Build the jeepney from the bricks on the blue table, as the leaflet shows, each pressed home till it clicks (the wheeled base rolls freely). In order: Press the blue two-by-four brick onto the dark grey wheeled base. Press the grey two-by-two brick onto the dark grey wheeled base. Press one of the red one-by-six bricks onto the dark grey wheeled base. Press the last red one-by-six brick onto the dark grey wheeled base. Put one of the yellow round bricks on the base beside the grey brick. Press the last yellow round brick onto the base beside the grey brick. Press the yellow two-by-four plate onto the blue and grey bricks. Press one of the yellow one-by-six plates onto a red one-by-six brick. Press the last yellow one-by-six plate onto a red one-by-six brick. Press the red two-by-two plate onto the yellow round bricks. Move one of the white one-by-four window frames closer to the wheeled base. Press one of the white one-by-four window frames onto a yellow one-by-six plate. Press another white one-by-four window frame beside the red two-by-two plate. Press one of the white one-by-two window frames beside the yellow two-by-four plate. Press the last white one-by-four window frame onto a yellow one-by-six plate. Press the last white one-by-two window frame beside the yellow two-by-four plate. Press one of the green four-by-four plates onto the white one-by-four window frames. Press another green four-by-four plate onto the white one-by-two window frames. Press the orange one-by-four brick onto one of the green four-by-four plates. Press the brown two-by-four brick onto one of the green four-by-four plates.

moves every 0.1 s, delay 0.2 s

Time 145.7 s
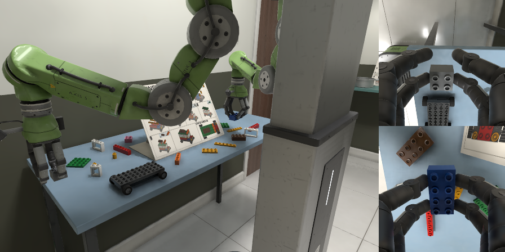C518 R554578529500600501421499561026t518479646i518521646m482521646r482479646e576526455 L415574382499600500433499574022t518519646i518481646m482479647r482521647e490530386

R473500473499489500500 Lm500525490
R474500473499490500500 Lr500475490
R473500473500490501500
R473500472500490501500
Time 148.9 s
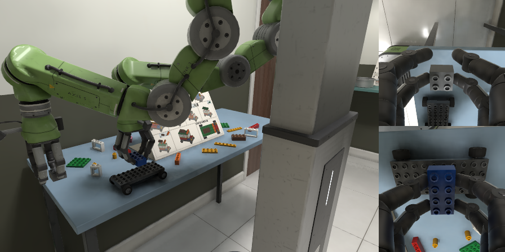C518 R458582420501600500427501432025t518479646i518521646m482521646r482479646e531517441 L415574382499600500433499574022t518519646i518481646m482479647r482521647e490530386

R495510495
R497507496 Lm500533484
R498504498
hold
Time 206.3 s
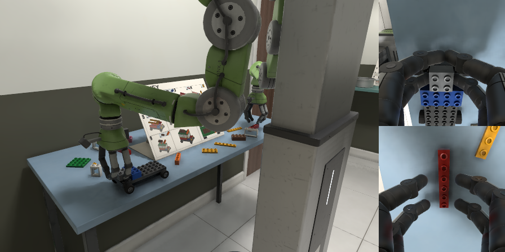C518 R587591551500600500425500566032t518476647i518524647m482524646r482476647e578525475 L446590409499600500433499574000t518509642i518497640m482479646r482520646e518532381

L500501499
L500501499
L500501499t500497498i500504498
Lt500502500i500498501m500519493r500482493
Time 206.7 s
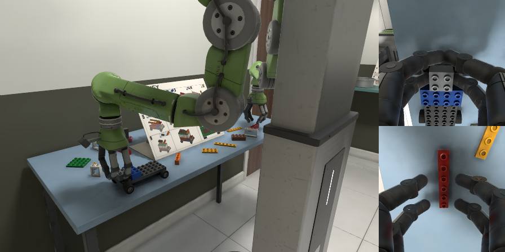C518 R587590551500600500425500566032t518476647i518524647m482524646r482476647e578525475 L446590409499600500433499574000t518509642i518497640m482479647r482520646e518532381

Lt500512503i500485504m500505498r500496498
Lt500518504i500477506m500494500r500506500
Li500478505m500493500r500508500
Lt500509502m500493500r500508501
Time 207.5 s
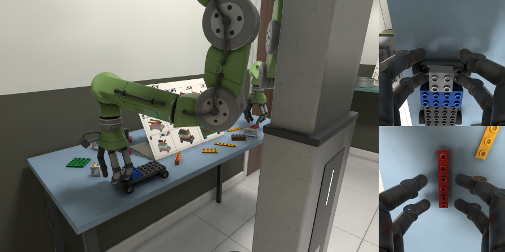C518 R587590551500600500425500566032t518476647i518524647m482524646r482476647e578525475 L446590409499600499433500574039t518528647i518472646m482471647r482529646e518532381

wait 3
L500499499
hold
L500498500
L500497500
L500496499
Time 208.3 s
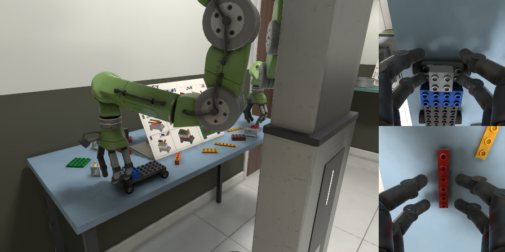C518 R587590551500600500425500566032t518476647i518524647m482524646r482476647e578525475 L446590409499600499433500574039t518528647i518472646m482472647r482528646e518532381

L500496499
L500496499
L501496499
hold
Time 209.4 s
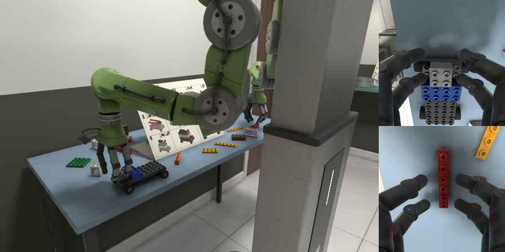C518 R587591551500600500425500566032t518476647i518524647m482524646r482476647e578525475 L446588409499600499433500574039t518528647i518472646m482472647r482528646e518532381

Lt500496500i500505500m500505500r500495500
Lt500497500i500504500m500505500r500495500
Lt500497499i500503499m500504499r500496499
Lt500493497i500508497m500509497r500491497
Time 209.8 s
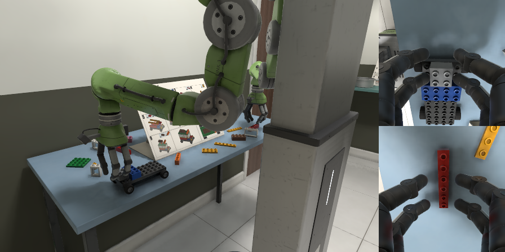C518 R587591551500600500425500566032t518476647i518524647m482524646r482476647e578525475 L446588409499600499433500574026t518520647i518478646m482478647r482522647e518532381

Lt500494498r500492497
Lt500496499i500505499m500507498
hold
Lt500505502i500495503m500502501r500498501
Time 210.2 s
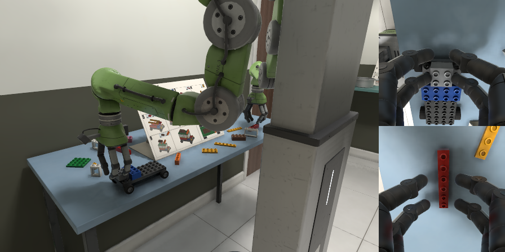C518 R587591551500600500425500566032t518476647i518524647m482524646r482476647e578525475 L446588409499600499433500574012t518514645i518485644m482479646r482521646e518532381

hold
hold
Lm500503500
Lt500501500m500504499r500497500
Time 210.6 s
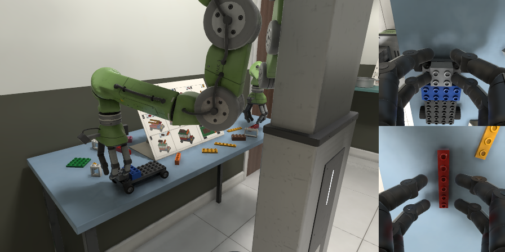C518 R587591551500600500425500566032t518476647i518524647m482524646r482476647e578525475 L446587409499600499433500574021t518518647i518481647m482479647r482521647e518532381

hold
Lm500505499
Lr500496499
L501500499m500505499
hold
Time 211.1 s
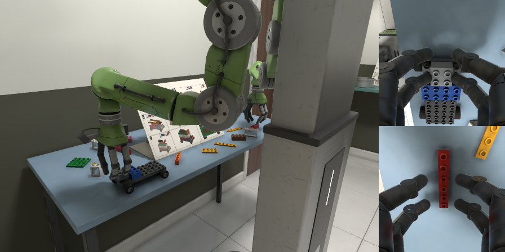C518 R587591551500600500425500566032t518476647i518524647m482524646r482476647e578525475 L446587409499600499433499574022t518519647i518481647m482479647r482521647e518532381

L501500500m500505498
Lm500505498r500495499
hold
Lm500505499
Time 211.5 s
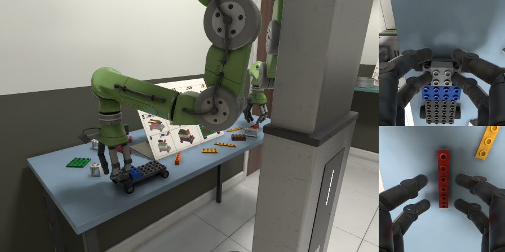C518 R587591551500600500425500566032t518476647i518524647m482524646r482476647e578525475 L446587409499600499433500574022t518519647i518481647m482480647r482521647e518531381

Lm500505499r500494498
hold
hold
Lr500494498
Lt500506500i500494500m500499499r500500499
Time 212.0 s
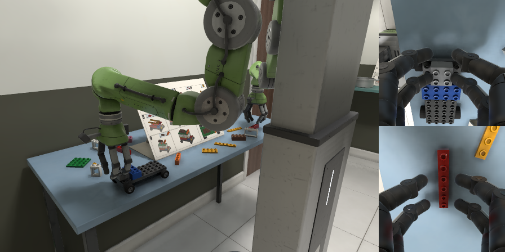C518 R587591551500600500425500566032t518476647i518524647m482524646r482476647e578525475 L446587409499600499433500574022t518519647i518481647m482480647r482520647e518531381

Lt500508500i500492500m500496499r500504499
Lm500494499r500506499
Lm500494499r500506499
Lm500496500r500505500
Lm500497501r500503501
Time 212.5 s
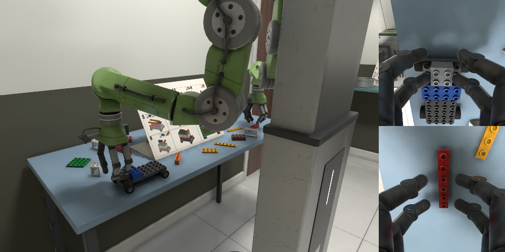C518 R587591551500600500425500566032t518476647i518524647m482524646r482476647e578525475 L446587409499600499433500574037t518527647i518474647m482476646r482524646e518531381

Lm500499501r500501501
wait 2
L500501499
L500502500
L501503500
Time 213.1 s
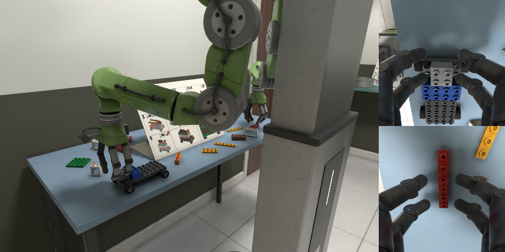C518 R587591551500600500425500566032t518476647i518524647m482524646r482476647e578525475 L446588409499600499433500574037t518527647i518473647m482473646r482527646e518531381

L501502499
L501501499
L500501499
hold
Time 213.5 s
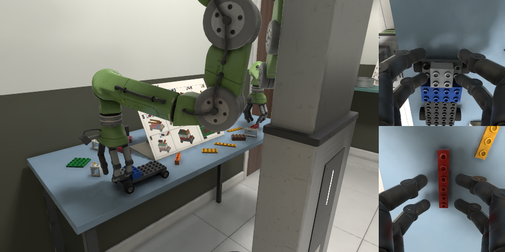C518 R587591551500600500425500566032t518476647i518524647m482524646r482476647e578525475 L447589409499600499433500574037t518527647i518473647m482473646r482527646e518532381

hold
Lt500497500i500503500m500502500r500497500
Lt500495500i500505500m500505500r500495500
Li500505500
Lt500495500i500505500m500505500r500495500
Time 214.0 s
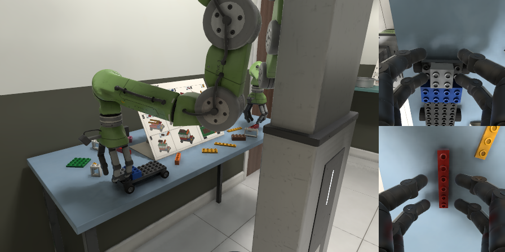C518 R587591551500600500425500566032t518476647i518524647m482524646r482476647e578525475 L447589409499600499433500574033t518524647i518475647m482475646r482525646e518532381

Lt500499500i500501500m500501500r500499500
Lt500495499i500508498m500508498r500492498
Lt500491496i500515494m500516494r500484494
Lt500487495i500520492m500521492r500479492
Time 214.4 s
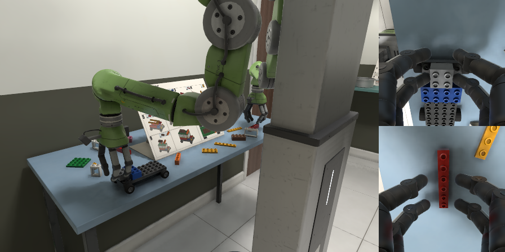C518 R587591551500600500425500566032t518476647i518524647m482524646r482476647e578525475 L447589409499600499433500574024t518520646i518480647m482477647r482522647e518532381

Lt500492496i500513494m500518493r500482493
Lt500498500i500503499m500516495r500484495
Lt500509505i500485507m500502501r500498501
Lm500503501r500497501
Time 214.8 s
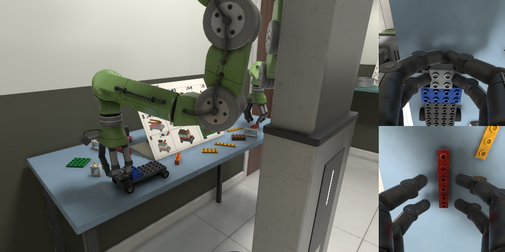C518 R587591551500600500425500566032t518476647i518524647m482524646r482476647e578525475 L447589409499600499433500574000t518510642i518496640m482479646r482521646e518532381

Lt500507503i500488505
Lm500505499
Lm500506499r500495499
Lr500494499
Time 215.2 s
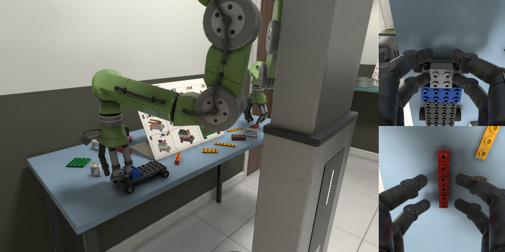C518 R587591551500600500425500566032t518476647i518524647m482524646r482476647e578525475 L447589409499600499433500574021t518519647i518482647m482478647r482522648e518532381

Lm500507499
Lr500493498
L500499499m500508498
Lr500492498
L500499500500500501500
L501499501m500509497r500491497
Lm500510497
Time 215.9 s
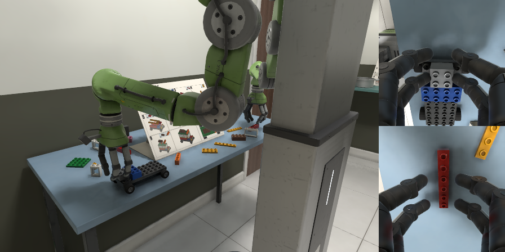C518 R587591551500600500425500566032t518476647i518524647m482524646r482476647e578525475 L447588409499600499433500574021t518519647i518481647m482478648r482522648e518532381

Lr500490497
L500500499500499500500m500510497
Lm500511496r500489496
hold
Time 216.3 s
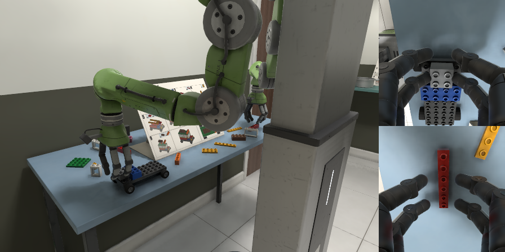C518 R587591551500600500425500566032t518476647i518524647m482524646r482476647e578525475 L447588410498600499433499574021t518519647i518481647m482478648r482522647e518532381

Lm500512496r500488496
Lm500512496
hold
L501500499500501500500m500513496r500487496
Lm500513495
L500500499m500514495r500486496
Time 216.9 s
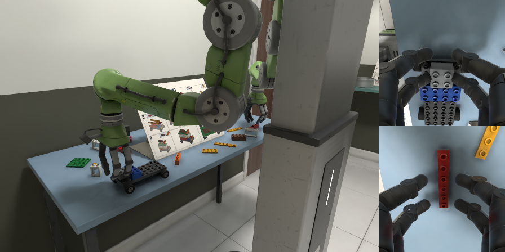C518 R587591551500600500425500566032t518476647i518524647m482524646r482476647e578525475 L447588410498600499433499574021t518519647i518481647m482479647r482521647e518532381

L500501499500500499500r500486495
L500502499m500514495r500485495
hold
L500501499m500515495r500484495
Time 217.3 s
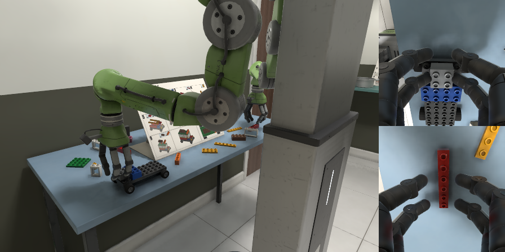C518 R587591551500600500425500566032t518476647i518524647m482524646r482476647e578525475 L447589410499600499433500574021t518519647i518481647m482479647r482521647e518532381

hold
Lm500516495
Lr500483495
Lm500516494r500483494
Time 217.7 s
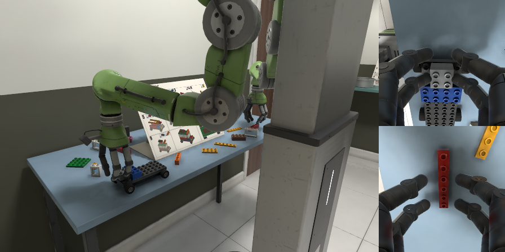C518 R587591551500600500425500566032t518476647i518524647m482524646r482476647e578525475 L447589410499600499433500574021t518519647i518481647m482479647r482521647e518532381

Lm500517494
Lr500482494
hold
L500501499m500518494r500481494
hold
L501502499
L501503499m500519494r500480493
L501505499
L501506499
L501506498m500520494r500480493
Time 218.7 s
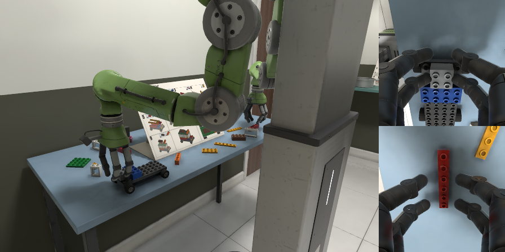C518 R587591551500600500425500566032t518476647i518524647m482524646r482476647e578525475 L447589410499600499433500574021t518519647i518481647m482479647r482521647e518532381

L501506498r500479493
L501506498m500520493
L501507498m500521493
L501507498r500478493
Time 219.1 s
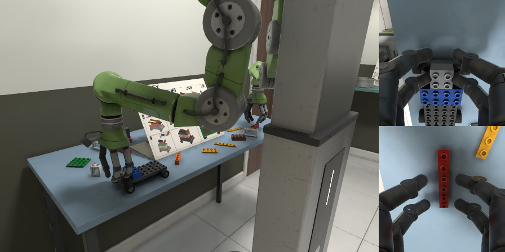C518 R587591551500600500425500566032t518476647i518524647m482524646r482476647e578525475 L447590410499600499433500574021t518519647i518481647m482479647r482521647e518532381

L501507498
R499499499500501500500 Lm500521493
L501507498m500522493
Lr500477492
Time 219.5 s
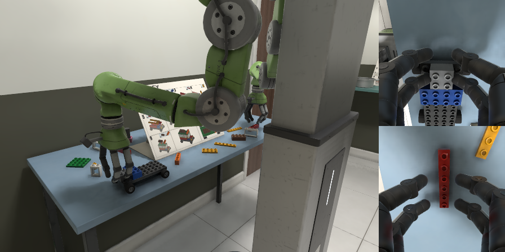C518 R588591551499600500425500566032t518476647i518524647m482524646r482476647e578525475 L447590410499600500433499574021t518519647i518481647m482479646r482521646e518532381

hold
hold
Lm500523493
L501506498r500476492
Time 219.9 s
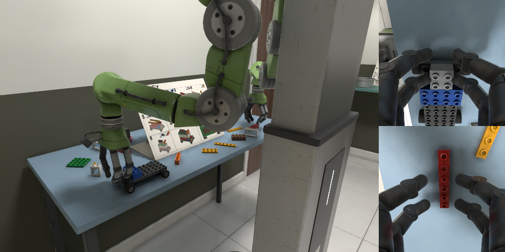C518 R588591551499600500425499567032t518476647i518524647m482524646r482476647e578525475 L447590410499600500433499574021t518519647i518481647m482479646r482521646e518532381

L500504498
L500503498
L500502498m500524492
L500500498r500475492
L500500499
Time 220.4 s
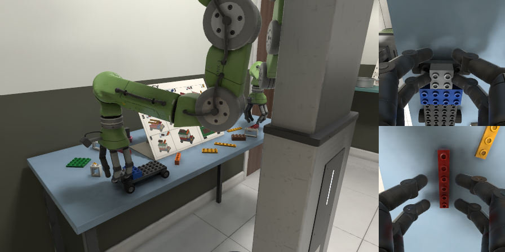C518 R587591551499600500425500567032t518476647i518524647m482524646r482476647e578525475 L447590410499600499433500574021t518519647i518481647m482479647r482521647e518532381

L500500499t500503500i500497500m500522492r500477492
Lt500508500i500491500m500516493r500483493
Lt500510500i500490500m500513494r500486493
Lt500507500m500511494r500488493
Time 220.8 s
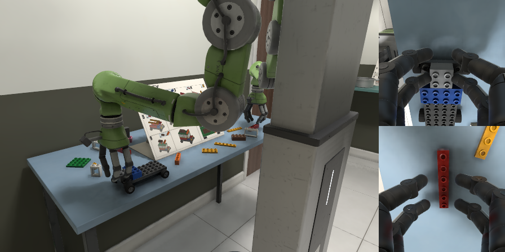C518 R587591551500600500425500567032t518476647i518524647m482524646r482476647e578525475 L447590410499600499433500574027t518522647i518479647m482479647r482521648e518532381

Lm500510494r500489494
Lm500509495r500491495
Lm500508496r500492496
Lm500507497r500494497
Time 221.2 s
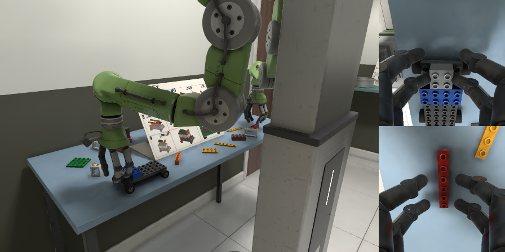C518 R587590551500600500425500567032t518476647i518524647m482524646r482476647e578525475 L447590410499600499433500574041t518529647i518471647m482478645r482521645e518532381

Lm500505498r500495498
Lm500504499r500496499
Lm500503500r500498500
Lm500501500r500499500
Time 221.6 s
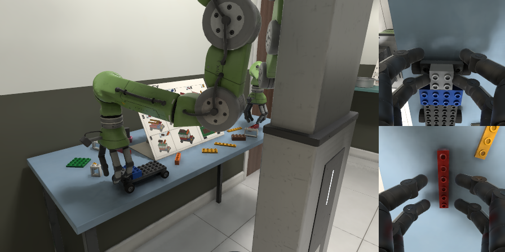C518 R587590551500600500425500567032t518476647i518524647m482524646r482476647e578525475 L447590410499600499433500574041t518529647i518471647m482478644r482522644e518532381

Lm500501500r500500501
Lm500499501r500501501
Lm500498501r500502501
Lm500497501r500502500
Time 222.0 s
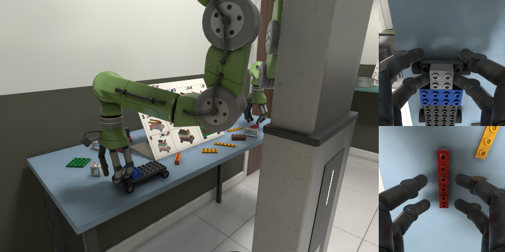C518 R587590551500600500425500567032t518476647i518524647m482524646r482476647e578525475 L447590410499600499433500574041t518529647i518471647m482477645r482523645e518532381

Lm500496501r500504501
L500497499m500496501r500505501
L500493500
L501487500m500498500
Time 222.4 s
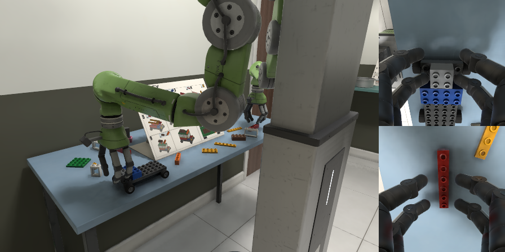C518 R587591551500600500425500567032t518476647i518524647m482524646r482476647e578525475 L447590410499600499433500574041t518529647i518471647m482474646r482526646e518532381

L501481500501500500500
L499477503501497499500
L497475507501493499500r500499500
L495481512501488499500
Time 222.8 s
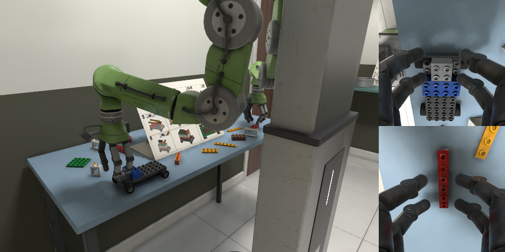C518 R587591551500600500425500567032t518476647i518524647m482524646r482476647e578525475 L447583410499600500433499574041t518529647i518471647m482472647r482529647e517531381

L493490516501484499500t500499500i500501500m500501500
L492497519501482499500
L493500520501482499500i500502500r500499500
L493501519501482499500i500501500
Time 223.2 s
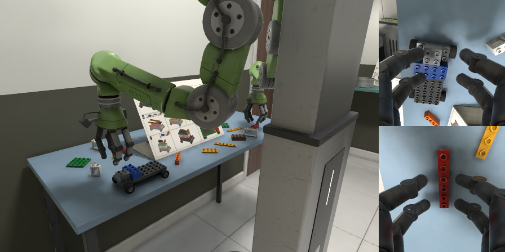C518 R587591551500600500425500567032t518476647i518524647m482524646r482476647e578525475 L445577416500600501420499560041t518528647i518471647m482472646r482528647e511531383

R500500499 L494501519501482499500
R500501499 L494501519501482499500
R500502500 L493501519501482499500t500499500i500501500m500501500
R500504500 L493501519501483499500
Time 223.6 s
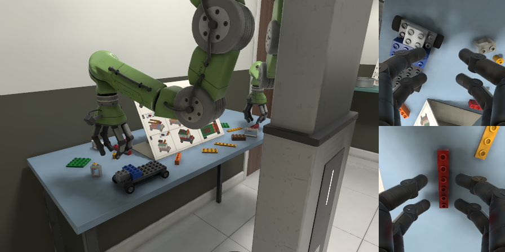C518 R587591551500600500425500567032t518476647i518524647m482524646r482476647e578525475 L442577425501600501407500537039t518528647i518472647m482472646r482527647e505532386

R499506500 L493501519500483500500r500499500
R499507499 L493502519500482500500
R499508500 L493501519501482499500t500499500i500501500
R500508500 L493501519501482499500m500501500
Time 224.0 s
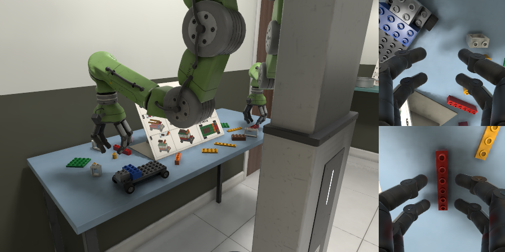C518 R587593552500600500425500567032t518476647i518524647m482524646r482476647e578525475 L439578434501600502401501511038t518527647i518473647m482473646r482527647e499533390

R501507499 L493500519501482499500m500501500
R501506499 L493500519501482499500r500499500
R500505499 L493501519500482499500t500499500i500501500
R500504499 L493501519500483499500m500501500
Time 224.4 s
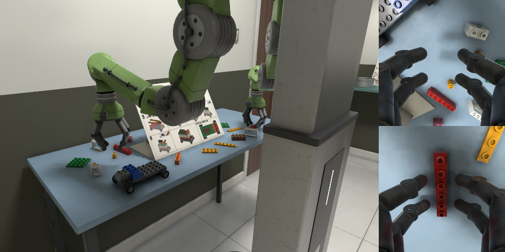C518 R587596552500600500425500567032t518476647i518524647m482524646r482476647e578526476 L436579442502600503401503485036t518526647i518474647m482474646r482526647e493533395

L493501519500483499500m500501500
L493500520501482499500r500499500
L493501519501482499500i500501500
R500500499 L493500519500482499500m500501500
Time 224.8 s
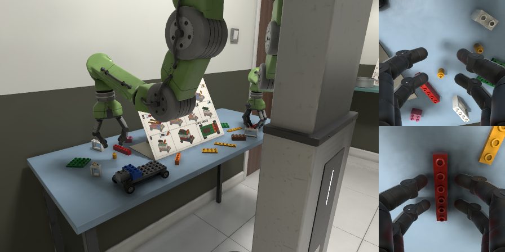C518 R587598552500600500425500567032t518476647i518524647m482524646r482476647e578526476 L433580451503600503409504460034t518525647i518475647m482474646r482526647e487532401

L494501519500482499500m500500501
L493502520500482500500t500499500m500501500r500499500
L494504521500483499500
L497506523501485499500
